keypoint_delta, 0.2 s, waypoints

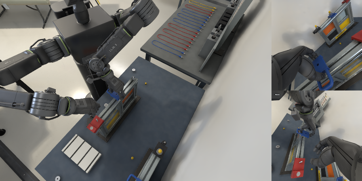R -180 572 239, 0 100 0, 90 0 44, 21, tips 13 23 104, 20 56 105, 5 56 105, -8 34 56, -18 33 50. L -82 670 369, 3 100 -2, -82 4 57, 45, tips 12 -8 104, 19 -66 105, 5 -66 105, -8 -36 47, -18 -35 43. Base. Camera 965, 2 86 51, 100 -2 0

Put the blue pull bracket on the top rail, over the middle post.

R500500500t500500500m500499500r500500500l500500500 L500509500513499492489500509t500487499i500507499m501507498r500500500l500500500 B500500500
